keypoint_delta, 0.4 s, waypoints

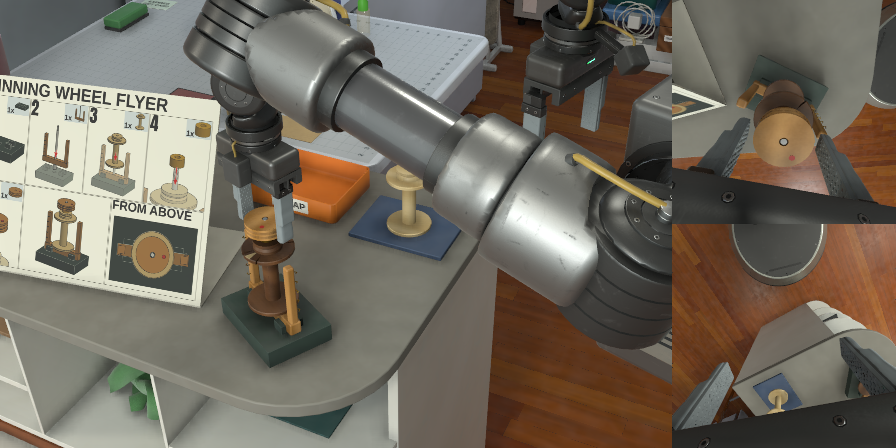R 239 570 955, 0 100 0, -70 0 -72, 110. L -124 712 1014, 0 100 0, 69 0 -72, 68. Camera 898, -3 58 81, 100 4 0

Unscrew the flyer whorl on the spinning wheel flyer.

R500500500 L500500501427500476572500524
